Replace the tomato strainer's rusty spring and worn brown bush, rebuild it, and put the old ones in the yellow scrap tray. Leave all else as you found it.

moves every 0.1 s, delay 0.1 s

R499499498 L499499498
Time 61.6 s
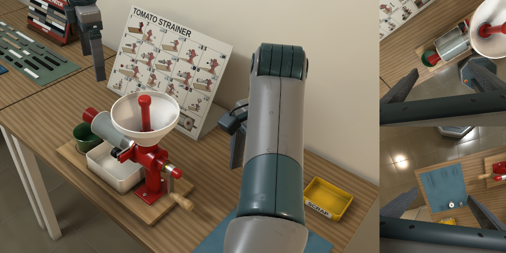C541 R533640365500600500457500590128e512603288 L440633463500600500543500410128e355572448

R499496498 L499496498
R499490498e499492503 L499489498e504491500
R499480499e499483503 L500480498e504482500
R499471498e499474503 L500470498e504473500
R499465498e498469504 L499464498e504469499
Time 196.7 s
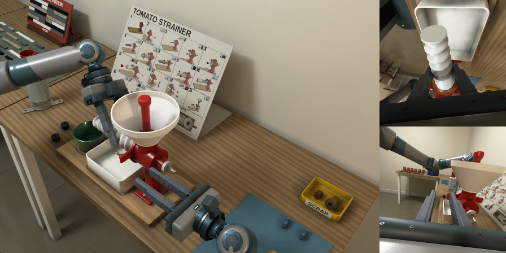C541 R476667398424500566566500576034e507705280 L456686447535574442560530574051e351653466

L504498496
L504498496499499499500
L504498496
L503499496
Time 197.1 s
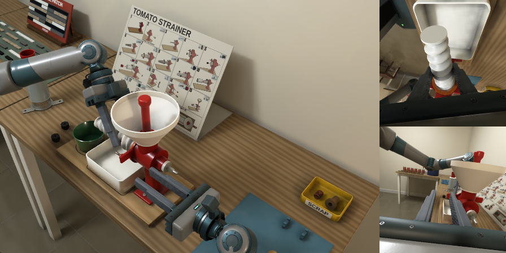C541 R476667398424500566566500576034e507705280 L457686446535574442560530574051e353653466

L503498496499500499500
L504498496
L503498496
L502498497
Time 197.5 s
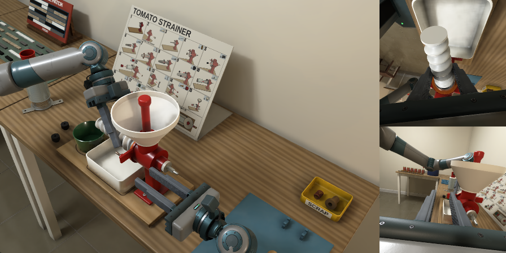C541 R476667398424500566566500576034e507705280 L458686445535573441560530574051e353654466

L502498497500500499500
L503498496
L503498496499500499500
L504498496499500499500
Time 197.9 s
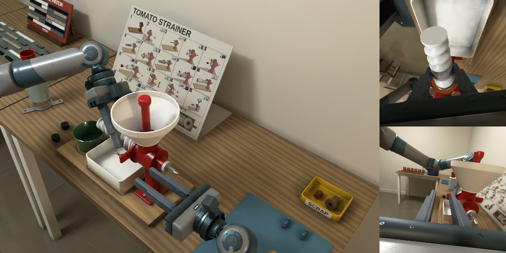C541 R476667398424500566566500576034e507705280 L459686444536573441561530574051e354654466

L503498496
L504498496
L504498496
L504498495
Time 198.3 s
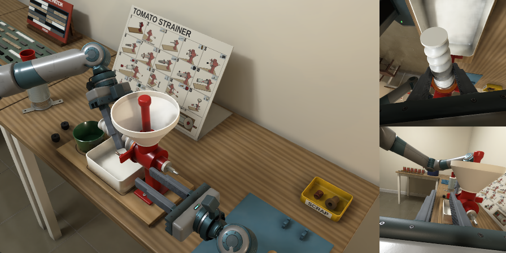C541 R476667398424500566566500576034e507705280 L461686443536572441561530573051e355655466

L503498495499500499500
L504498495
L504498495
L505498495
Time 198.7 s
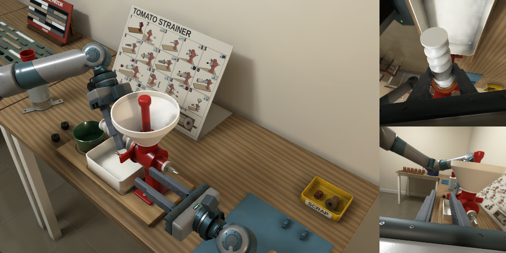C541 R476667398424501566566500576034e507705280 L461686443536572440561530573051e356655465

hold
L504498495
L503498495
hold
L501498498500500500500
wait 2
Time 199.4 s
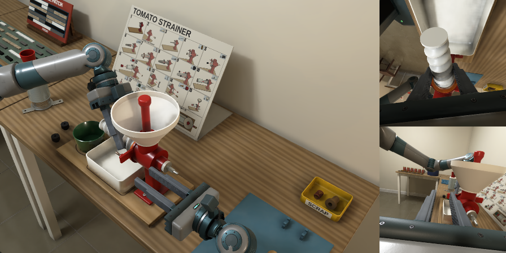C541 R476667398424501566566500576034e507705280 L461686443536572440561530573051e356655465

hold
hold
L500501497
L499504497500500500519
hold
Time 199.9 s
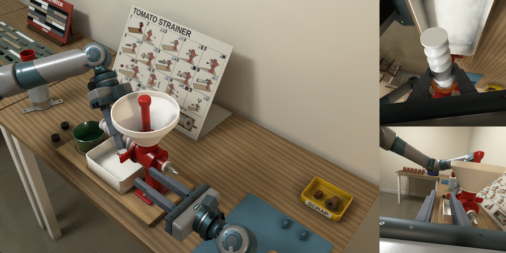C541 R476667398425501566566500575034e507705280 L461686443535572440561530573051e356655465

hold
hold
L498498501
L495490507
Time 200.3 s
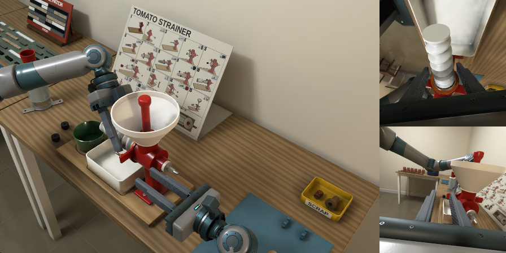C541 R476667398425500566566500575034e507705280 L461687442535572440561530573070e356655465

L490479515
L483466526502500500500
L475459534504501502504
L461464541511504506500
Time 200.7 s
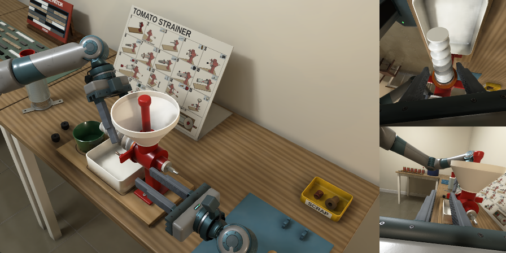C541 R476667398424500566566500576034e507705280 L458681448535573441561530573070e354652466

L447474544518507511503
L436484546524509515500
L430489548528511517503e476458507
L428490549530511518500e474452506
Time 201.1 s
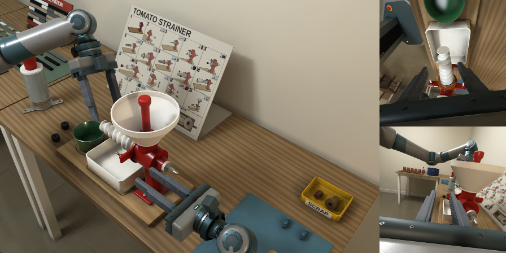C541 R476667398424500566566500576034e507705280 L442673462523586454564523574080e349641469

L427491550531512519503e470444504
L427493551531511519500e468445501
L429497552531511519503e467453498
L431505553531511519500e470469496
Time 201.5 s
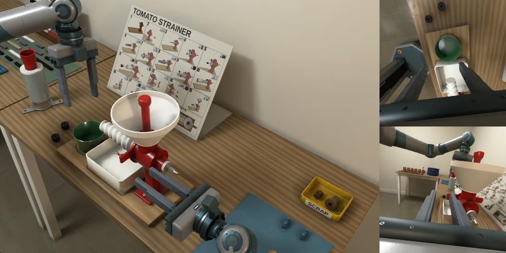C541 R476667398424500566566500576034e507705280 L420671477501599483569511571086e339625471

L434512554531511519503e472484496
L437518556531512519500
L438521557531512519503
L440523557531512519500
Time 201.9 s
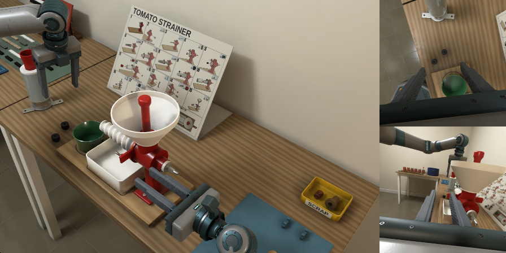C541 R476667398424500566566500576034e507705280 L399675495481597517576503565092e329618469

L441523556531511518503
L443522555530511518500e470511490
L446520552529511517500
L455516543525509515500
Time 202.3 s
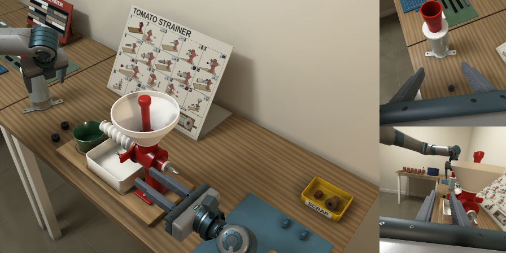C541 R476667398424500566566500576034e507705280 L380683513468581550583499556095e320621466

L466512532520508511500
L479507519513505507500
L490503509507503504504
hold
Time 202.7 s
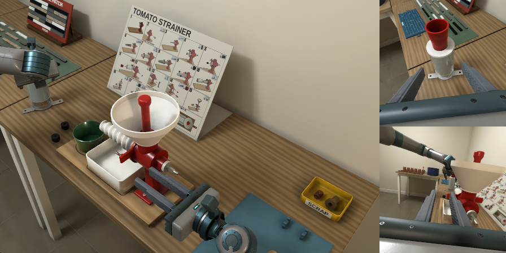C541 R476667398424501566566500576034e507705280 L370686524464565567587499549095e313624463

L499499500
L500499499500500500497
hold
hold
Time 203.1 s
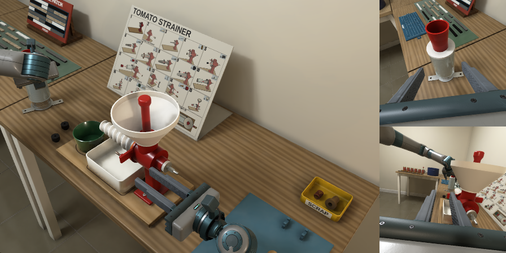C541 R476667398424500566566500576034e507705280 L369687524463563568588499548096e312625463

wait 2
L495506508
L490514517
L486521525
L485524528
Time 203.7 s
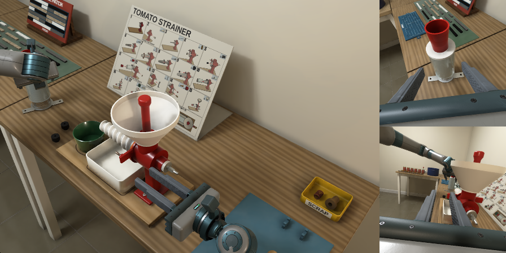C541 R476667398424500566566500576034e507705280 L368688526463564568588499548096e312625463

L485523527
L487521524
L489517519
L492512514e503503501
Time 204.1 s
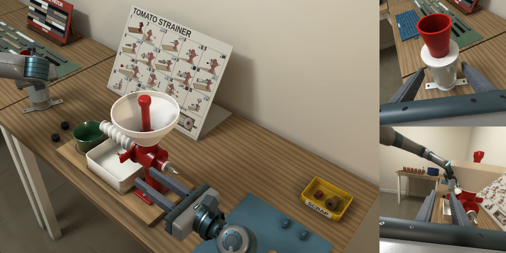C541 R476667398425501566566500575034e507705280 L363696535463564568587499548096e312628463

L495507508e502500501
hold
hold
hold
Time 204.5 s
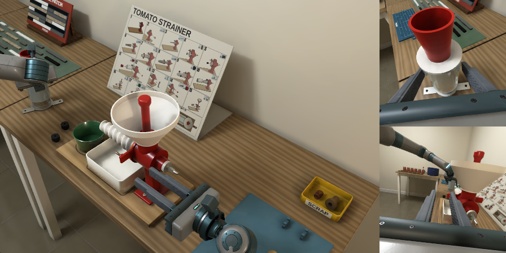C541 R476667398424501566566500576034e507705280 L361700539463564568588499548096e312628463

hold
L500498499501500500460
L500498499501500500460
L500498499500500500460
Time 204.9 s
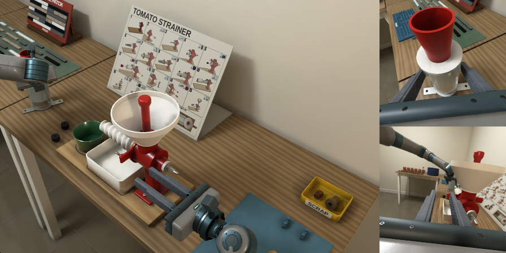C541 R476667398424501566566500576034e507705280 L361700539463563568588499548078e312628463

L500499499500500500490
L500499499500500500490
L500499498500500500490
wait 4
L500486498
L502473497499500499500
L509462490494499495500
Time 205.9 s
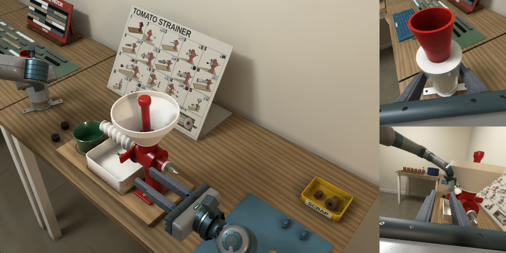C541 R476667398424501566566500576034e507705280 L361699539463564568588499548077e312628463

L518459480487497489500
L531464467478495482500
L540470457471493477500e504480503
L548476451467493474500e507482504
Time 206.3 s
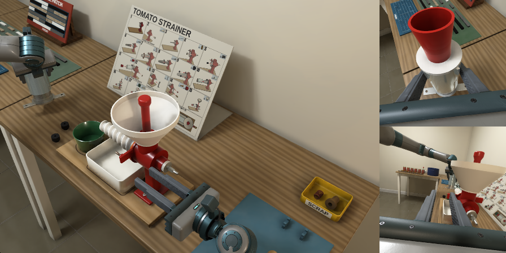C541 R476667398424500566566500576034e507705280 L367688533470577556586496552077e310623462

L552478447465492472500
L553483445464492471500
L554487443464492470500
L554495442464492470500
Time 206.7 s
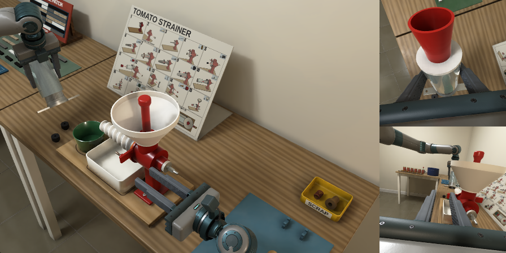C541 R476667398424500566566500576034e507705280 L383683517493598521579492561077e311619463

L555501442464492470500
L555506442463492470500e502516500
L555508443464492470500e502520500
L553507446468492473500e501521499
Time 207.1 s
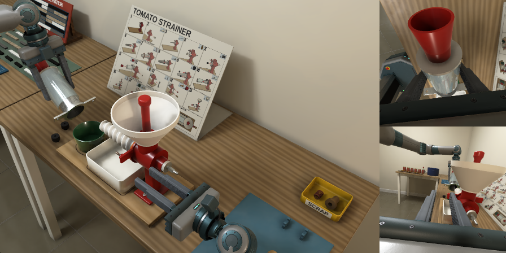C541 R476667398424501566566500576034e507705280 L399684499524596483571494570077e312622463

L550506450473493477500e502521499
L543504458481495484500
L534503467
L522502479
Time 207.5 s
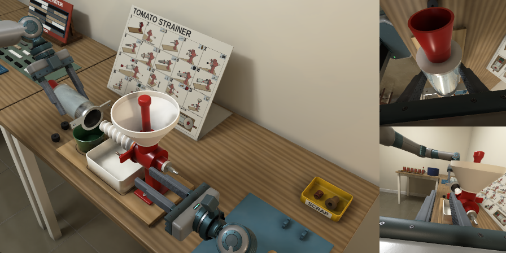C541 R476667398424501566566500576034e507705280 L414686485546579461565499576077e312628463

L512500488
hold
hold
hold
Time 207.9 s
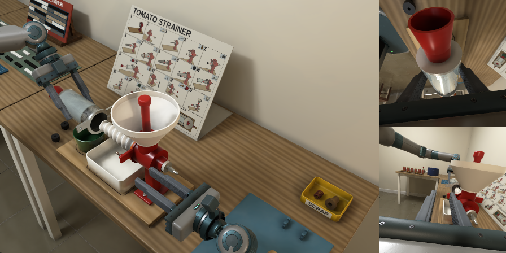C541 R476667398424501566566500576034e507705280 L418687481548578459565499576077e313629463

hold
L510498490
L521497481
L532497471501500501500
L539496466
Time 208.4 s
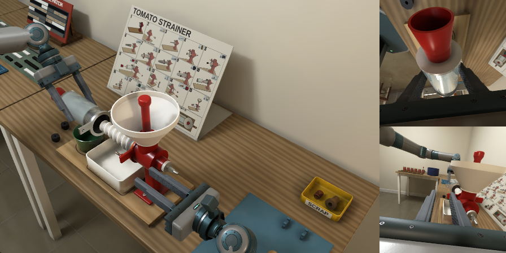C541 R476667398424501566566500576034e507705280 L422687478548577459565500576077e314629463

L540496463
L540496464501500500500e526499509
L537495466e524499508
L534495469
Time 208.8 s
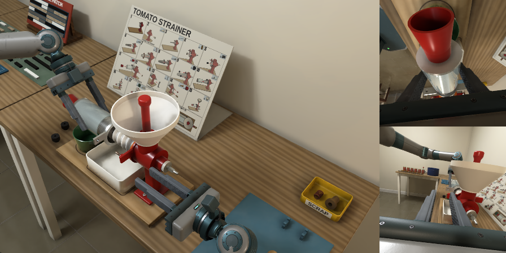C541 R476667398424500566566500576034e507705280 L435686467547579460565499576077e321630466

L529495472
L525496476
L517496483
hold
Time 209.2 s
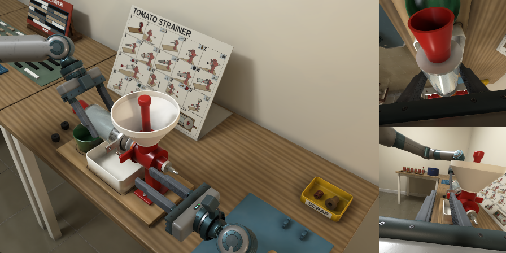C541 R476667398424500566566500576034e507705280 L444686459547579461565499576077e328630468

hold
hold
hold
L501498498
L502499497
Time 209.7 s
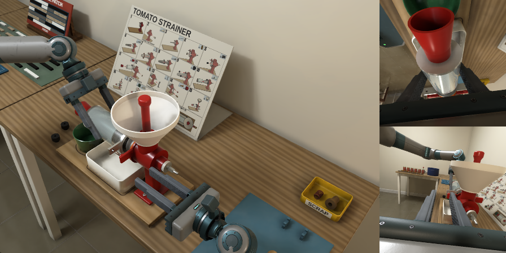C541 R476667398424500566566500576034e507705280 L445685458548579461565499576077e329630468

L504499496
L505499495
L506498494500500499500
L506498494
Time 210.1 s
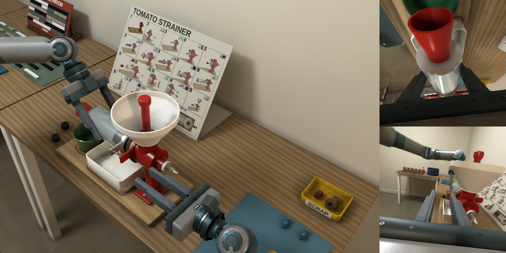C541 R476667398424500566566500576034e507705280 L446686457548579461565499576077e330631468

L506498494
L506498494
L505498494
L505498493
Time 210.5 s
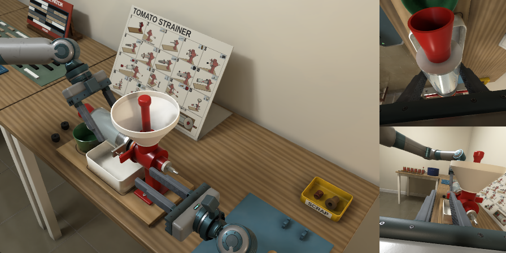C541 R476667398424500566566500576034e507705280 L448685455548578460565499576077e332631469

L505498493
L506498493
L506498493
L506498493
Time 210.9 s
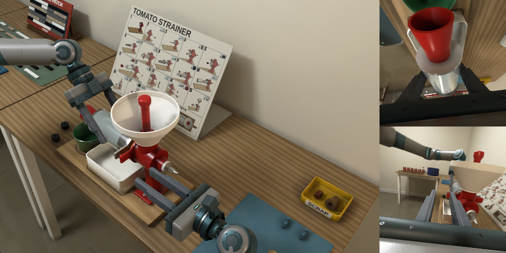C541 R476667398424500566566500576034e507705280 L450686454548578461565499576077e333631469

L506498494
L504498495
hold
hold
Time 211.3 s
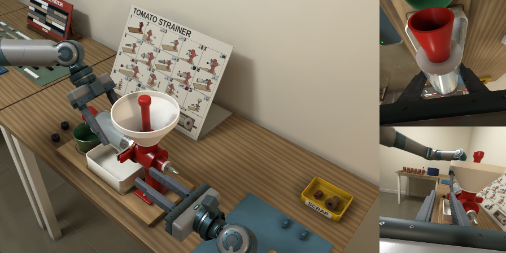C541 R476667398424500566566500576034e507705280 L452686452548578460565499576077e335631469

hold
L500499499
L499501499500500500519
L498501500
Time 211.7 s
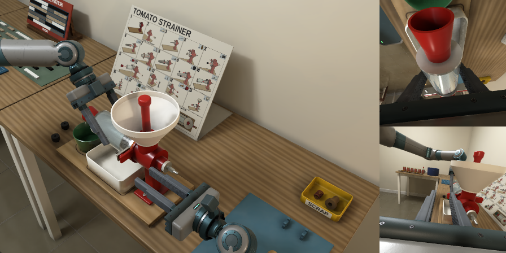C541 R476667398424501566566500576034e507705280 L452686452548578460565499576077e335631469

hold
L498501500
L498498500
L494489504
